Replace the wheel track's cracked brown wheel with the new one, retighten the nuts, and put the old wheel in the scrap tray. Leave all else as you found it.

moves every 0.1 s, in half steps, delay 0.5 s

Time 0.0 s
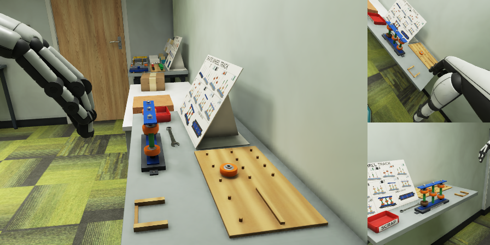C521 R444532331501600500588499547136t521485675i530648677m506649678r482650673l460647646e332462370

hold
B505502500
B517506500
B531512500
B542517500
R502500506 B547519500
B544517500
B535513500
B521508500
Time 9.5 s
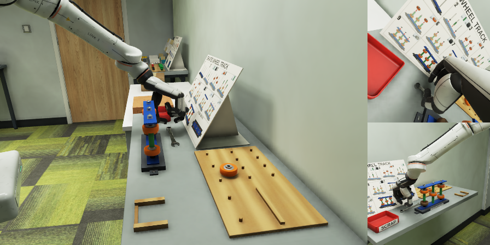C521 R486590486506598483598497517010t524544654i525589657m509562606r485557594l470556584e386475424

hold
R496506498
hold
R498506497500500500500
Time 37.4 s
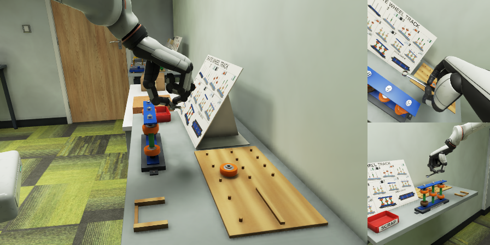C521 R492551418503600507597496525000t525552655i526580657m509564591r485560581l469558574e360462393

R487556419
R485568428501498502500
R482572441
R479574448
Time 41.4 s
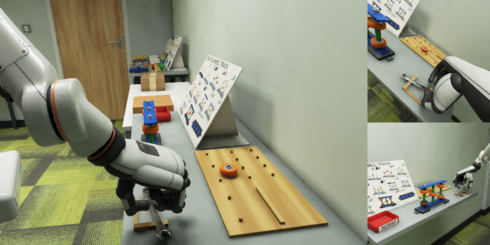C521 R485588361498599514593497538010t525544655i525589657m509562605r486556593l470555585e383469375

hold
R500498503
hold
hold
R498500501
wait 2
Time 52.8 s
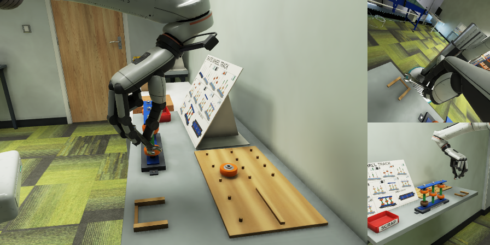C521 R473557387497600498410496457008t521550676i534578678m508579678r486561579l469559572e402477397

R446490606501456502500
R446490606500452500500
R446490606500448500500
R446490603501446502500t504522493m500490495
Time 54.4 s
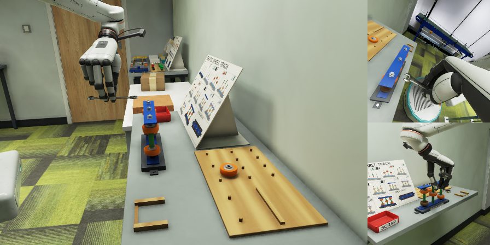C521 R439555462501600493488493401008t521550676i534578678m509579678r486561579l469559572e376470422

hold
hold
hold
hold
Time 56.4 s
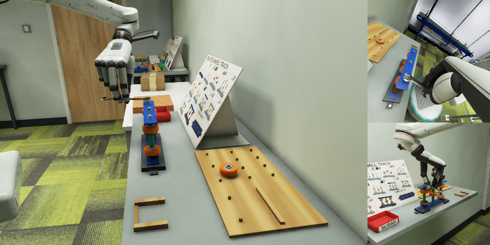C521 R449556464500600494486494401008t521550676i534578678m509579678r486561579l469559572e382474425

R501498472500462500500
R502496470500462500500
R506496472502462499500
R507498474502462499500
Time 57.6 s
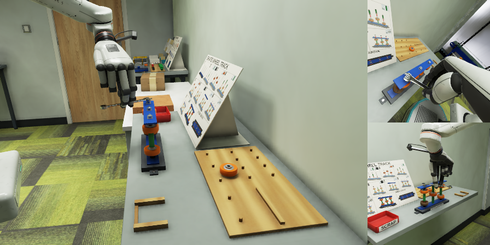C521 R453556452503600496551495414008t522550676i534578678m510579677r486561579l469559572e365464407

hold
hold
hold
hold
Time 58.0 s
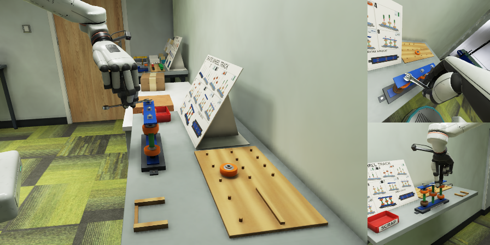C521 R454556450505600496562494422008t522550676i533579678m510579677r486561579l469559572e361463402

hold
R490502485502500499500
R481504472503500498500
R475504471503502498500
R474502480503506498500m499491496
R473500495502518499500
R475496510500530500500
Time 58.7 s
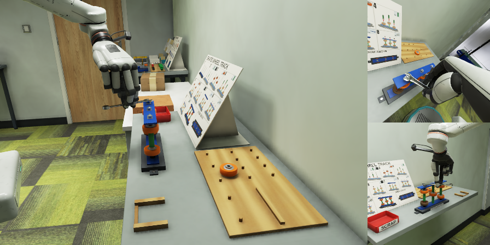C521 R454556449505600496562494422008t522550676i533579678m510579677r486561579l469559572e361463402

R476498524498538501500
R477498536498544501500
R482500539498546501500
R486500541500546503500
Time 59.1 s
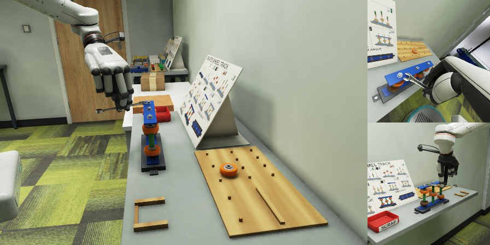C521 R450557445507600498560494420008t522550676i533579678m510579677r486561579l469559572e356462396

R489500541500546503500
R493500543501546502500
R502502539501540502500
R511502530501530502500
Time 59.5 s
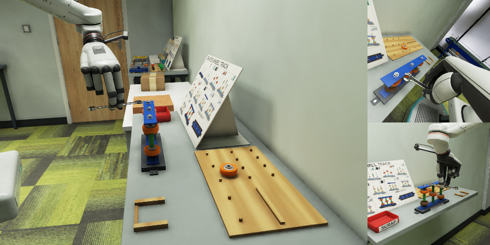C521 R444556449507600496536494407008t522550676i533579678m509579677r486561579l469559572e362463404

R510502515501516502500
hold
hold
R499496498
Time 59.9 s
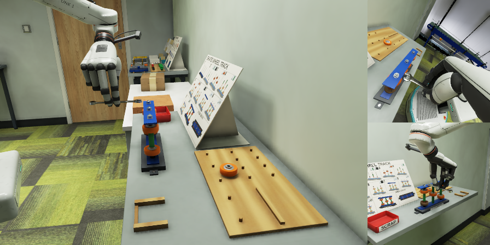C521 R442556460505600494498494400008t522550676i533579678m509579677r486561579l469559572e374469419

hold
hold
R513500500
R525502503501502502500
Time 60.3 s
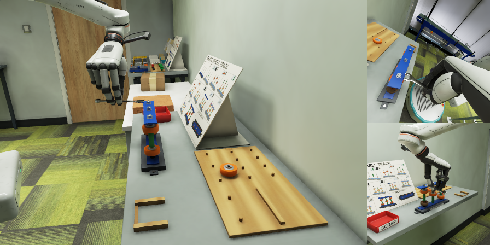C521 R443557463503600493488494401008t522550676i533579678m509579677r486561579l469559572e377471422

R528502503t502523492i498489496
R523500500500500500500
R512498499
R503498498502498499500
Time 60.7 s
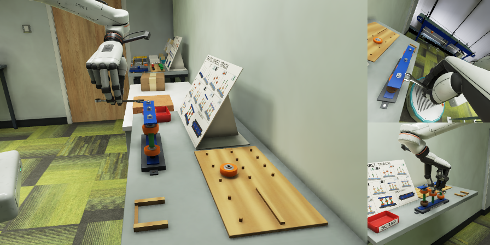C521 R443557463503600494488494401008t522550676i533579678m509579677r486561579l469559572e377471422

R499496493502492499500
R499498486500484500500
R500498480500474500500
R500498474502466499500
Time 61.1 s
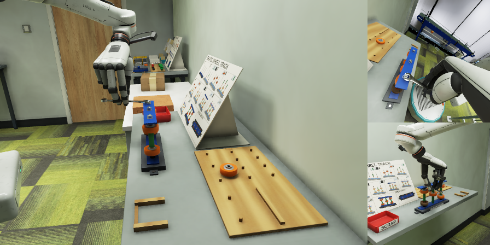C521 R448557464502600494487494401008t522550676i534579678m509579677r486561579l469559572e381473425

R503498468500462497500m499493497
R504498466499462498500
R507496467500462500500
R509496470500462500500
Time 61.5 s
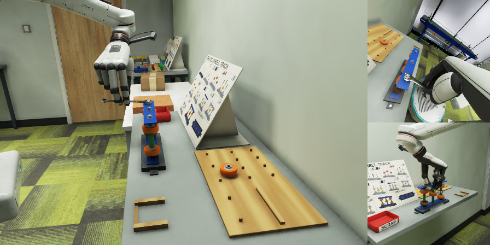C521 R449558463503600494494494400008t522550676i534579678m509579677r486561579l469559572e379472423

R512498470499460498500
R512498473499462498500
R513496475500462500500
R513498477500464500500
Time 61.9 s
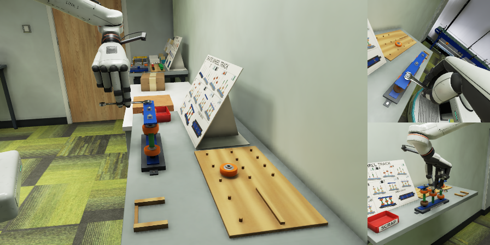C521 R450558458504600496521495402008t522549676i534579678m509578677r486561579l469559572e372467415

R507498487500478497500
hold
hold
hold
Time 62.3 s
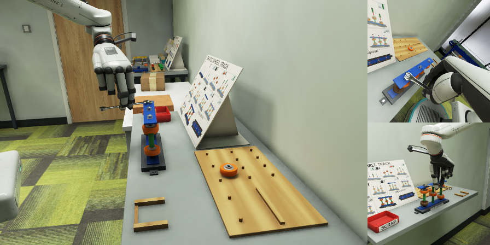C521 R452558452505600497548495413008t522550676i534579678m509579677r486561579l469559572e364464406

hold
hold
R489498486500502500500
R479496473500504500500
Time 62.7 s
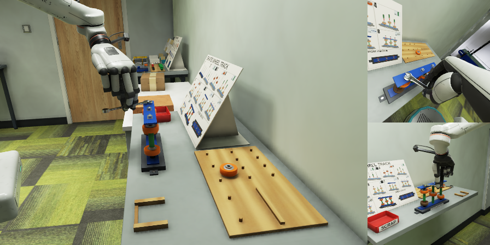C521 R454557449506600498563494422008t522550676i534579679m509579677r486561579l469559572e360463400

R471494467500504500500
R473492468500506500500
R478492479500516500500
R484494490500526500500
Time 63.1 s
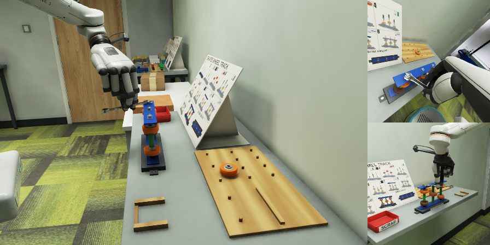C521 R454558449507600498562494422008t522550676i534579679m509579677r486561579l469559572e360463400

R486496498498540501500
R487498503498550501500
R487500505498554501500
R487500503500556503500
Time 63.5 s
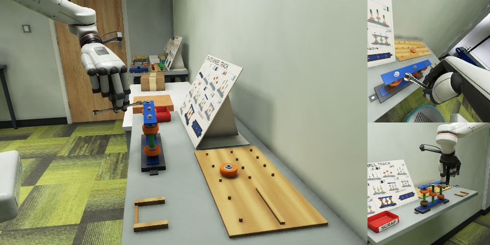C521 R448557442507600498559494419008t522550676i534579678m509579677r486561579l469559572e355462395

R490500503500552503500
R495502504498542501500
R511504504500530500500
R522504503501518502500
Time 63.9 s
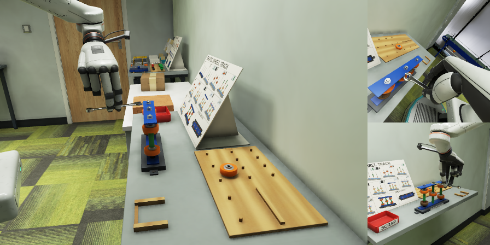C521 R445556442506600496530494405008t522550676i534579678m509579677r486561579l469559572e360463400

R517502502501508502500
hold
hold
R500498497500500500500
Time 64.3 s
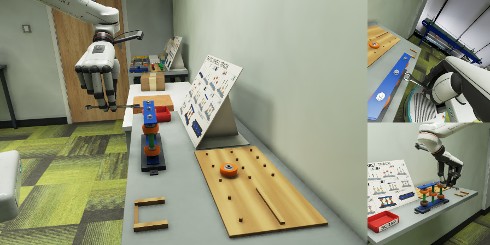C521 R444556443504600494493494400008t522550676i534579678m509579677r486561579l469559572e370465410

hold
hold
R512500499
R526502500501502502500
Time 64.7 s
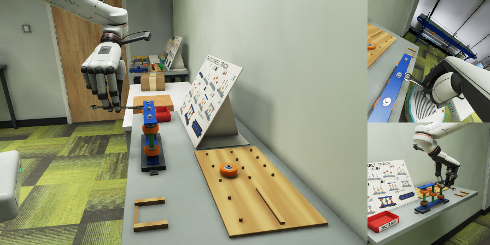C521 R446557444503600494489494401008t522550676i534579678m509579677r486561579l469559572e372466411

R530502502
R524500502
R514498499
R503498498500498500500
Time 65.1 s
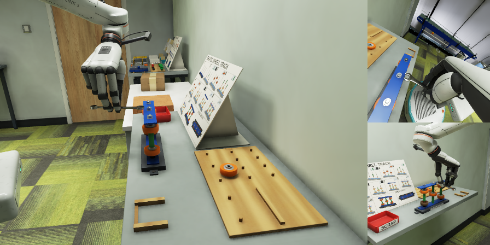C521 R446557444503600494489494401008t522550676i534579678m509579677r486561579l469559572e372466412

R499500493500492500500
R500500487500482500500
R500498480502472499500
R502498473502466499500
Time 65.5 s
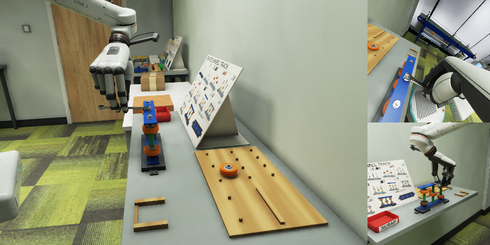C521 R452557444501600494488494401008t521550676i534579678m509579677r486561579l469559572e377468414

R503498468499464498500
R505498468499462498500
R508498468500460500500
R511498469500462500500
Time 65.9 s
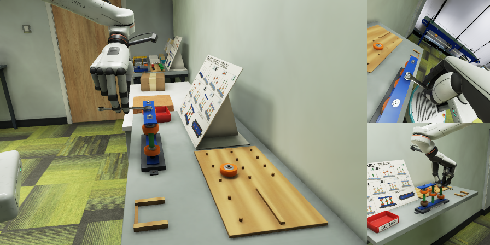C521 R452558443501600494498494400008t521550676i534579678m509578677r486561579l469559572e375468413

R512498473499462498500
R512498476500462497500
R513496477502462499500
R514498479500464500500
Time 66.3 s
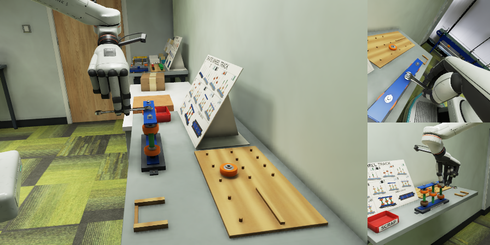C521 R453558438503600495526495404008t522550676i534579678m509578677r486561579l469559572e367464406

R509498488499478498500
hold
hold
hold
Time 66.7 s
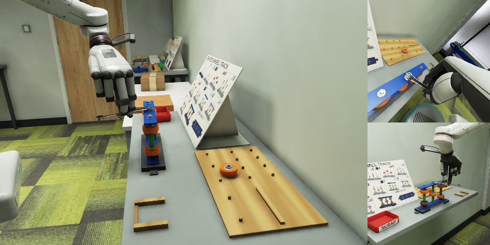C521 R456558432504600497553495415008t521550676i534579678m509579677r486561579l469559572e359462397

R489498486500502500500
R479498473500504500500
R471494467500506500500
R473492468500506500500
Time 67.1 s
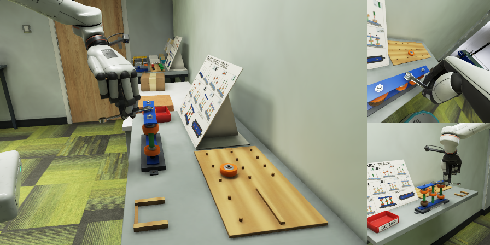C521 R457558430505600497564494423008t521550676i534579679m509579677r486561579l469559572e354462393

R478494479500516500500
R485496491500528500500
R487498500498542501500
R485498504498552501500
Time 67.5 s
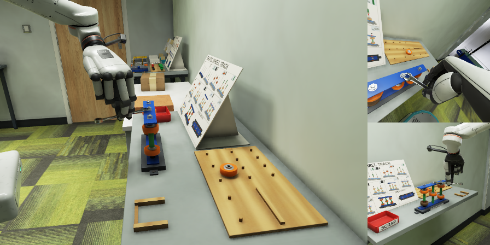C521 R455558427505600497562494422008t521550676i534579678m509579677r486561579l469559572e351462391

R485500507498558501500
R485500507500558503500
R488500504500552503500
R495500504500544503500
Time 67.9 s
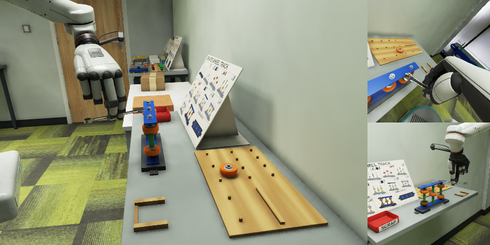C521 R450556423505600496545494411008t521550676i534579678m509579677r486561579l469559572e351462391

R509504505500532503500
R522506506500520500500
R517504502500508500500
Rt502522493i498488496m499491496
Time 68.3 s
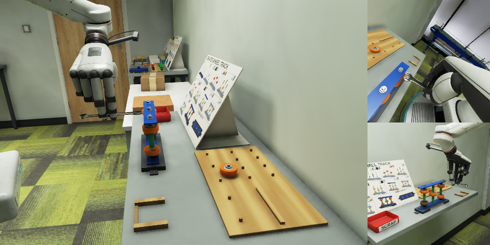C521 R446556424503600495509494401008t521550676i534579678m509579677r486561579l469559572e359462397

hold
hold
hold
hold
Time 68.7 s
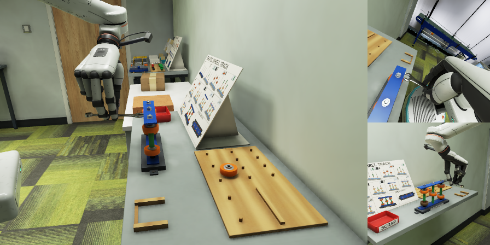C521 R449557425502600494487494401008t521550676i534579678m509579677r486561579l469559572e367464403

hold
hold
hold
R511500501500504500500
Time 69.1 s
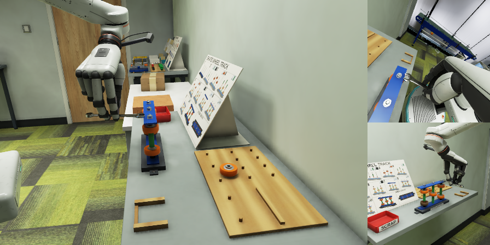C521 R449557425502600494488494401008t521550676i535579679m509579678r486561579l469559572e368464404

R524502504500508500500
R528502503
R524500502
R513498500
R503500498
R499498493502492499500
R499498488502484499500
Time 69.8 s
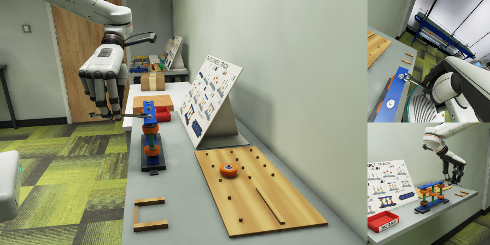C521 R452557426501600494485494401008t521550676i535579679m509579678r486561579l469559572e371465405

R500498480500474500500
R502500476500466500500
R502498470500462500500
R504498469499462498500t503523492m500494497
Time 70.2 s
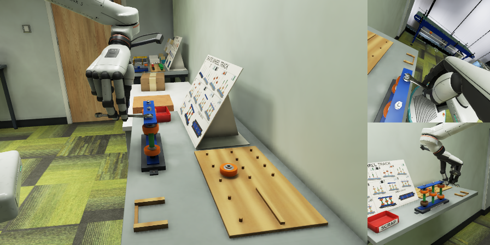C521 R455558426501600494484494401008t521550676i534578679m509579678r486561579l469559572e374466407

R507498469499462498500
R508498471500462500500
R511498471502462499500
R513500475500460497500
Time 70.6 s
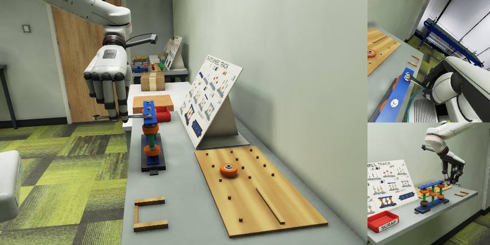C521 R455558423502600495503495400008t521549677i534578678m509578677r486561579l469559572e368464403

R513498477499462498500
R512498480499466498500m499491496
R509498488500478497500
hold
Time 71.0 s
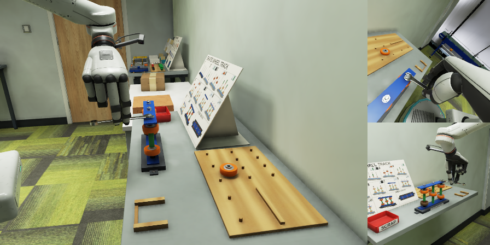C521 R457558416503600496535495406008t521549677i534578679m509579677r486561579l469559572e356462394

hold
hold
R489498489500502500500
R477498474500504500500
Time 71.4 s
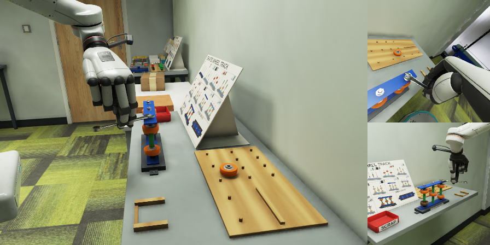C521 R460558412504600496557495418008t521550676i534578679m509579678r486561579l469559572e349462390

R470494465
R470490462500502500500
R475482469
R486476478498506501500
